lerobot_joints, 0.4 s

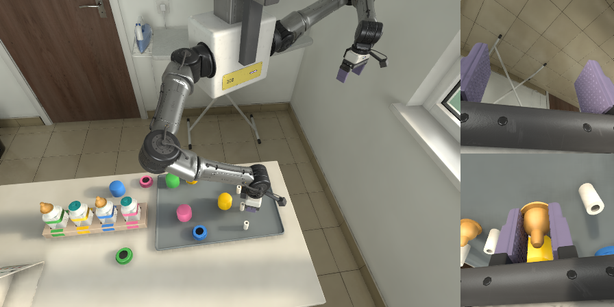R joints 82 47 -109 105 78 -68 20, 483 -238 72, 0 0 -100, 67 -74 0, 26. L joints -16 116 26 130 114 -80 48, 355 346 370, 0 0 -100, 0 -100 0, 94. Torso joints 346. Base. Camera 806 -635 940, -50 42 -76, 59 80 5
{"right_j1.pos": 82.2, "right_j2.pos": 46.5, "right_j3.pos": -109.3, "right_j4.pos": 104.8, "right_j5.pos": 77.6, "right_j6.pos": -67.6, "right_j7.pos": 19.6, "right_grip.pos": 27, "left_j1.pos": -16.1, "left_j2.pos": 115.9, "left_j3.pos": 26.1, "left_j4.pos": 130.1, "left_j5.pos": 114.2, "left_j6.pos": -80.1, "left_j7.pos": 47.6, "left_grip.pos": 100, "t1.pos": 346.3, "forward.pos": 0.0, "left.pos": 0.0, "turn_left.pos": 0.0}

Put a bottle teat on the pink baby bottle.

{"right_j1.pos": 83.5, "right_j2.pos": 50.5, "right_j3.pos": -109.2, "right_j4.pos": 108.3, "right_j5.pos": 77.8, "right_j6.pos": -68.7, "right_j7.pos": 18.3, "right_grip.pos": 17, "left_j1.pos": -16.2, "left_j2.pos": 116.0, "left_j3.pos": 26.1, "left_j4.pos": 130.2, "left_j5.pos": 114.3, "left_j6.pos": -80.0, "left_j7.pos": 47.7, "left_grip.pos": 100, "t1.pos": 346.4, "forward.pos": 0.0, "left.pos": 0.0, "turn_left.pos": 0.0}
